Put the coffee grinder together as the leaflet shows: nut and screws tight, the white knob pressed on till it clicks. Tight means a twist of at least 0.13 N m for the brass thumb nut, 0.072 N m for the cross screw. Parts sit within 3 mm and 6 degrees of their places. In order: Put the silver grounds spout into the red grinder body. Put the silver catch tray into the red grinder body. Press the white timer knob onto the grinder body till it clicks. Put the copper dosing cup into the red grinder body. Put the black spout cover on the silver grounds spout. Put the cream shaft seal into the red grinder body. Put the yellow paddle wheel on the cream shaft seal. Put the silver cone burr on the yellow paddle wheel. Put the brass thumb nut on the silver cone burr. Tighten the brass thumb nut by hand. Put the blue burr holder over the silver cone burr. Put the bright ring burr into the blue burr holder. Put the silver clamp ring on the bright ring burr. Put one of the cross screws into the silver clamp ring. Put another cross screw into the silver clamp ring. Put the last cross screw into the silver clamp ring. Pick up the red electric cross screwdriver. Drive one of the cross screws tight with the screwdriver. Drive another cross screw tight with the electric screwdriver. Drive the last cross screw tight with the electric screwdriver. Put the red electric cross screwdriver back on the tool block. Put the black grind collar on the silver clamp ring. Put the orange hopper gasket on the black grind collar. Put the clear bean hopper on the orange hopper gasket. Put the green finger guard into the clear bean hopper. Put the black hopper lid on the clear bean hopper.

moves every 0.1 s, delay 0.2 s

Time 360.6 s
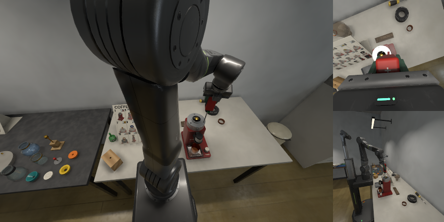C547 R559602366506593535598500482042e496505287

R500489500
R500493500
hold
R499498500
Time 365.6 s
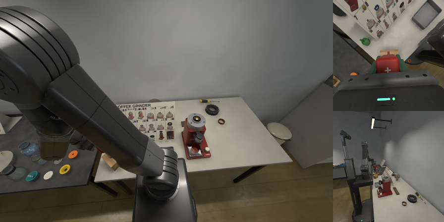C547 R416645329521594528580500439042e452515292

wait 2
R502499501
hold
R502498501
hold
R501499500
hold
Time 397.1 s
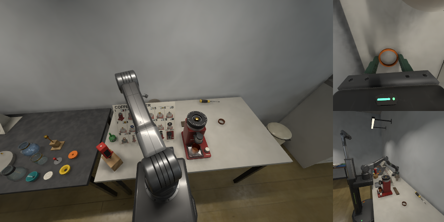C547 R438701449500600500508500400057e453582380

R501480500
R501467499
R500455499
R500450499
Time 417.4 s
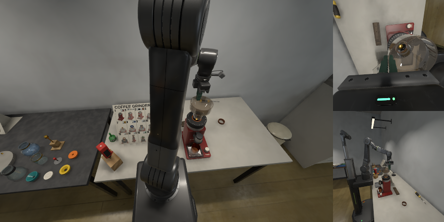C547 R547612382500600500508500400004e505509312

R499500500
R499502500
R499503500
R499503500
R499502499
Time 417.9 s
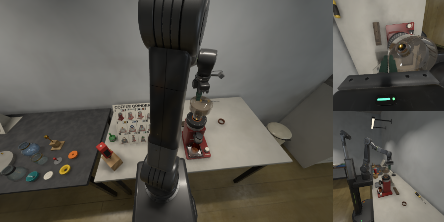C547 R547613382500600500508500400004e505509313

R499502499
hold
hold
hold
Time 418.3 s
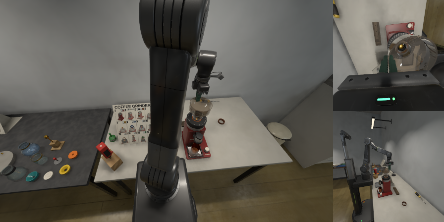C547 R547615382500600500508500400004e505509313

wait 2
R500500499
R499501499
R499502500
R499502500
R499503499
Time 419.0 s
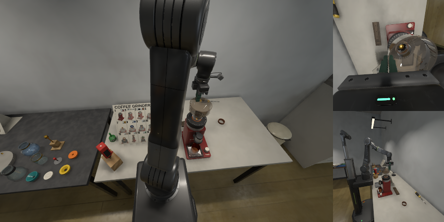C547 R547615382500600500508500400004e505509314

R499504499
R500504499
R500503499
R500503498
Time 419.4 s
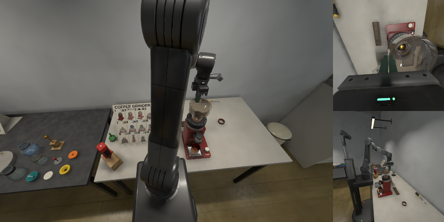C547 R547617382500600500508500400004e506509315

R500503499
R499502499
R499501499
hold
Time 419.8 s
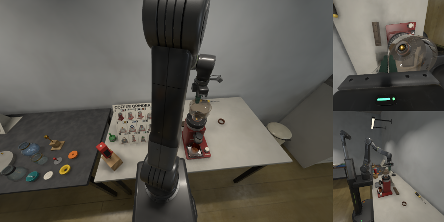C547 R547619382500600500508500400004e506510316

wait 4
R499500499500500500516
hold
hold
hold
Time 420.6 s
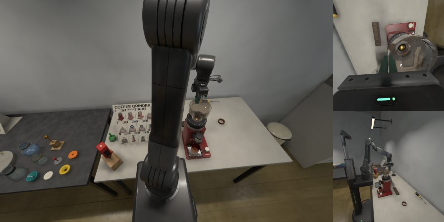C547 R547619382500600500508500400006e506510316

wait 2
R500493499
R500485499
R499477499
R496472500500500500510
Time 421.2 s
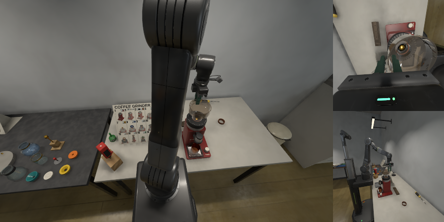C547 R547618382500600500508500400020e506510315

R488475500
R478483499
R464491498
R453497497
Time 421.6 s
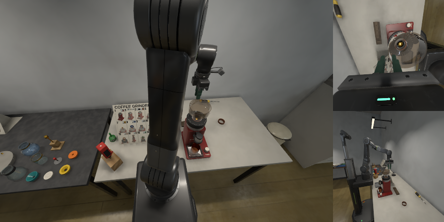C547 R543607382500600500508500400030e502508308

R449500496
R449501496
R450501497
R450502497
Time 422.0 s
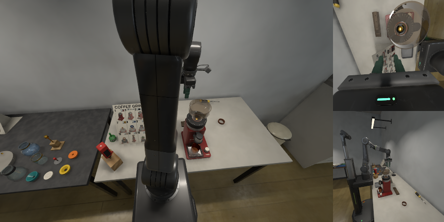C547 R523605381501600500508500400030e497506301

R452504497500499500500
R453506496500498499500
R453507494500497498500
R453509493500497498500
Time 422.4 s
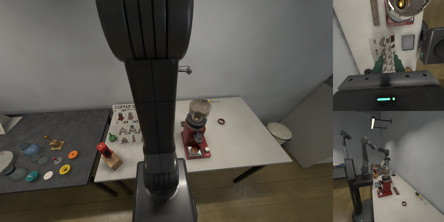C547 R502607380502600500509500400030e494506298

R452511493501498499500
R452512494500498499500
R452511495500498498500
R452510496500498498500
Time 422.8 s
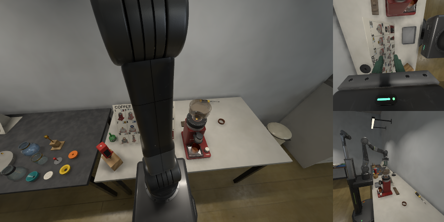C547 R481611377505600501513500401030e491506299

R452510495500497499500
R452510495500497499500
R452510495500498498500
R452510494500498498500
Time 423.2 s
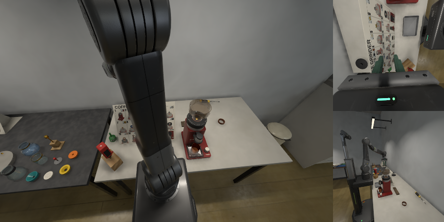C547 R459615375509600501517499401030e484507304

R452511493500497498500
R453512494500497499500
R453512495500498499500
R453512495500498498500
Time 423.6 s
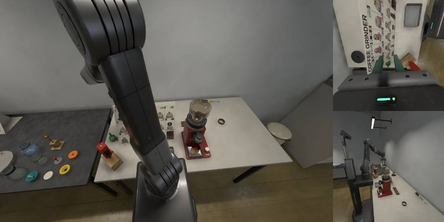C547 R438620373513599501520498402030e472511309

R454512496500497498500
R455512497500498498500
R456517496500498499500
R459523495
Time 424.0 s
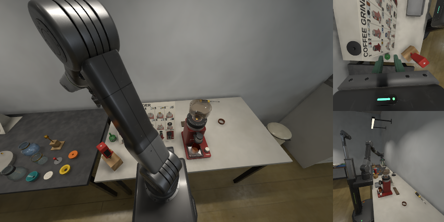C547 R417625371517599502524498403030e457516314

R464530496500499500500
R470536497
R477542498
R485545499
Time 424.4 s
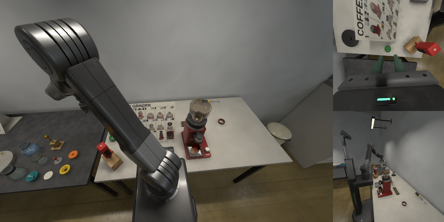C547 R401635369518598502525497403030e446523317

R497546500
R507545500
R511542500
R510538500
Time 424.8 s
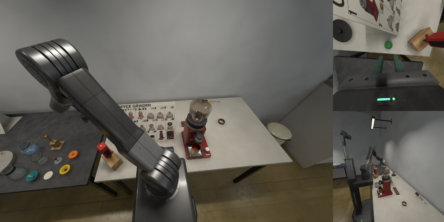C547 R395657369518598502525497403030e431536324

R508532499
R506526498
R504518499
R504512500
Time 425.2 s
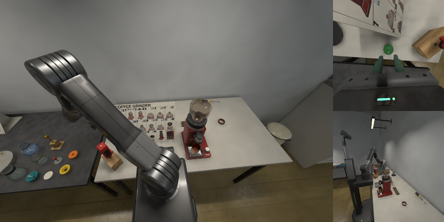C547 R399674369518598502525497403030e426543328

R503506500
hold
hold
hold
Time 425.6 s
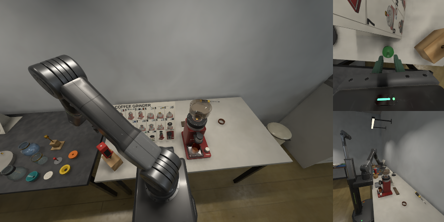C547 R399679369518598502525497403030e425545329

hold
R501499499
hold
R502499499
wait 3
R503506500500500500492
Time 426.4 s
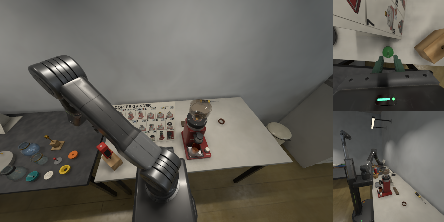C547 R400678369518598502525497403030e425545329

R504512500
R503515500
R502516500
R502514500
R502510500
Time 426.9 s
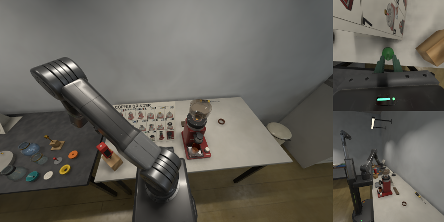C547 R401684369518598502525497403022e422549331

R502506500
hold
hold
R501499499
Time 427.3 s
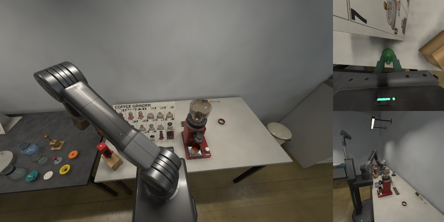C547 R401688369518598502525497403022e421551332

hold
hold
R501499499500500500492
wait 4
R501500500
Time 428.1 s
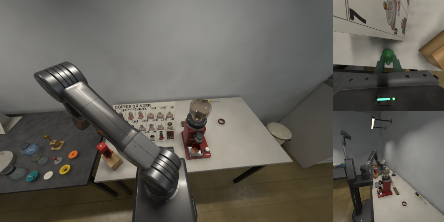C547 R401688369518598502525497403014e421551332

R501500500500500500495
hold
hold
hold
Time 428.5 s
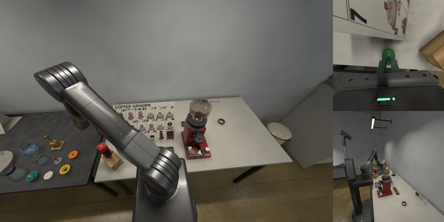C547 R401688369518598502525497403011e421551332

R501499499500500500497
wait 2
R501496500
R500491500
R499485499
R498479499
R497467499
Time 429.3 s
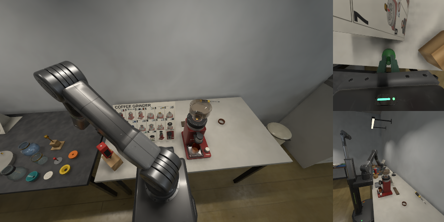C547 R401686370518598502525497403011e422549331

R497455498
R496450498
R495450499
R495450499
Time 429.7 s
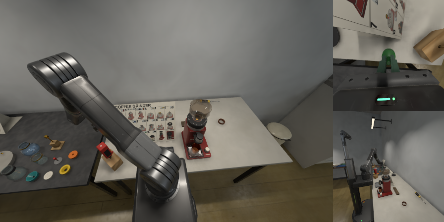C547 R400673369518598502525497403011e427541327

R497450500
R503451501
R511452503
R520455505
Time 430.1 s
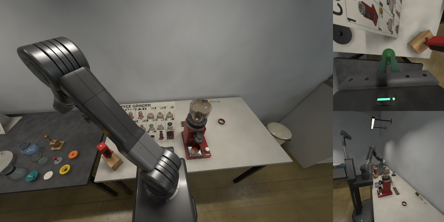C547 R397648369518598502525497403011e439528320

R527458507
R529461507
R528461507
R529461507
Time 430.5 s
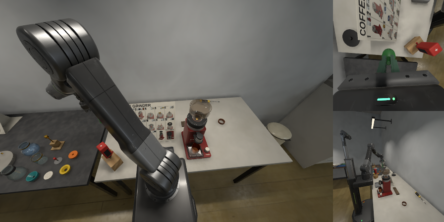C547 R405631372518598502525497403011e449521317

R532462507
R536467507500501500500
R540472508
R546480507500501500500
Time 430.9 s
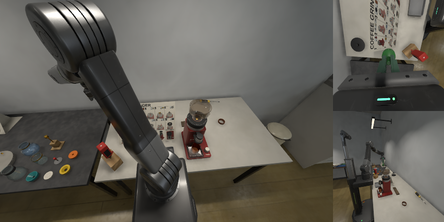C547 R419612375517598502525497403011e466513311

R550486507501501500500
R549489507501502499500
R547489507
R547488507501501499500
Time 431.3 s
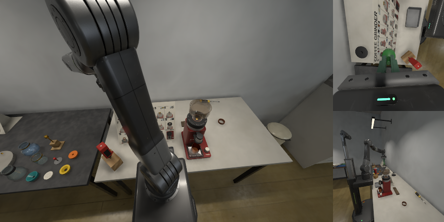C547 R439604379517599502523498403011e478509307

R548488507501502500500
R548488507
R548489507500501499500
R548490506501502499500
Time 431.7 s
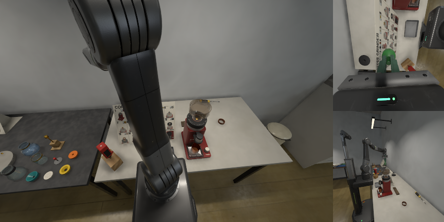C547 R458599381517598503521499402011e485507303

R548491506
R548491506501502500500
R549490506
R549491502500501499500
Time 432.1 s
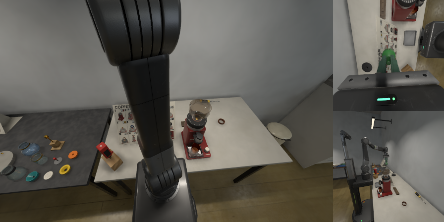C547 R481594385517598503519500402011e492506298

R548492497
R548494491
R549496487501500499500
R548496485
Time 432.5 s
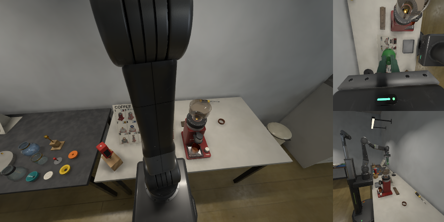C547 R503591384517599503517500401011e495506294

R548496484
R547497485
R546498486
R545501485
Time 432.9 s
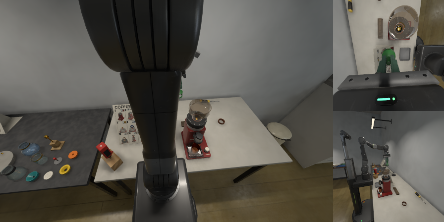C547 R524589378517598504517501401011e496505289

R543506484
R535518484
R526530486
R514536492
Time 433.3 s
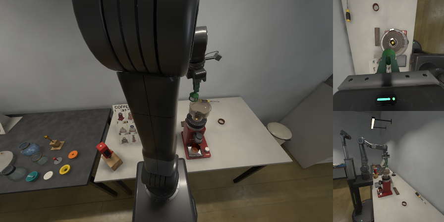C547 R543591371517598504517501401011e497505289

R506536498
R501531500
R500526500
R500519500
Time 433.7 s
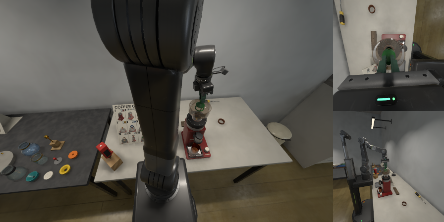C547 R549607368517598503517500401011e499506296

R499514499
R499507499
hold
hold
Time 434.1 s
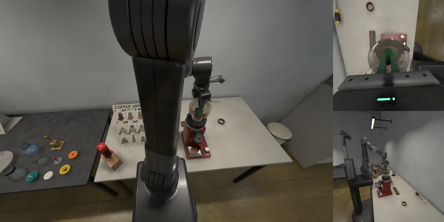C547 R549615368518598503517500401011e500506299

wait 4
R498500500
hold
R499500500
hold
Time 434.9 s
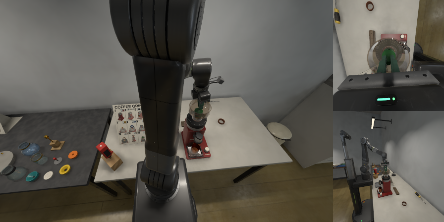C547 R549615368518598504517500401011e500506299

hold
R501501500
R501503500
R501504500
R500504500
R499505500
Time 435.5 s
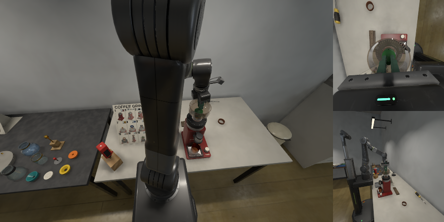C547 R549616368518598504517500401011e500506300

R499506499
R500507499
R500508500
R500507500
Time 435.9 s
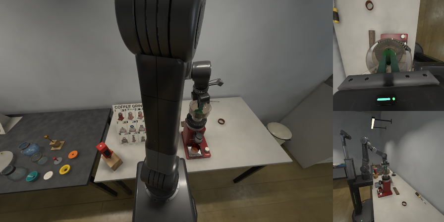C547 R549618368518598503517500401011e501507302

R500506499
R500505499
R499504500
hold
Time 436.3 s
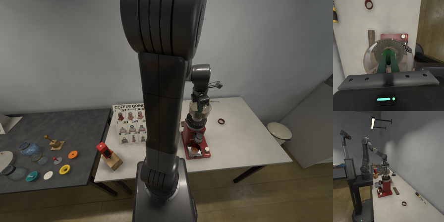C547 R549622368518598503517500401011e502507304

hold
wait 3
R500500500500500500513
hold
hold
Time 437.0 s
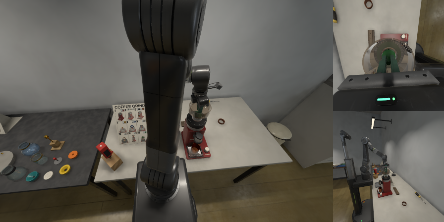C547 R549622368518598503517500401011e502507305

hold
R499500499
hold
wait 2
R500490500
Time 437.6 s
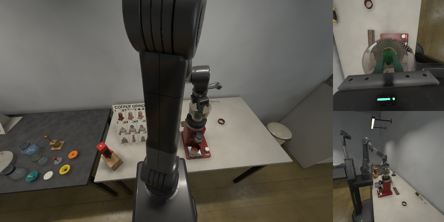C547 R549622368518598503517500401024e502507305

R500480499
R499470499
R498464500500500500516
R491469504
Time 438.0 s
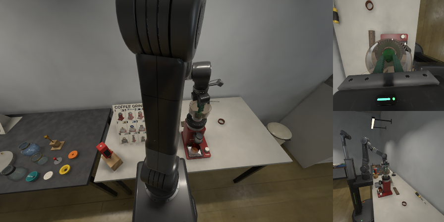C547 R549615368518598504517500401024e500506299

R482480509
R471489519
R463495527
R459499530
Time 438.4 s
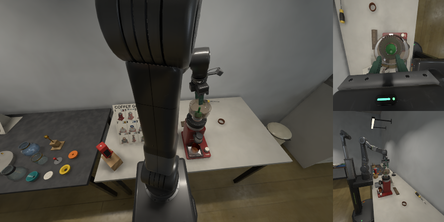C547 R542604373518598503517500401040e498506295

R458501529
R458503529
R458504528
R458505526500501502500
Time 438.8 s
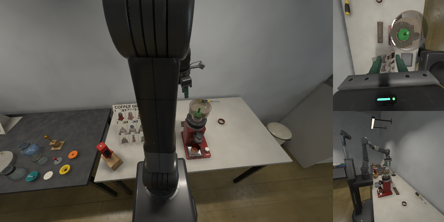C547 R524605386518598503517500401040e496507303

R457505524500501503500
R456507521500501503500
R455508519500501503500
R455509519500501504500
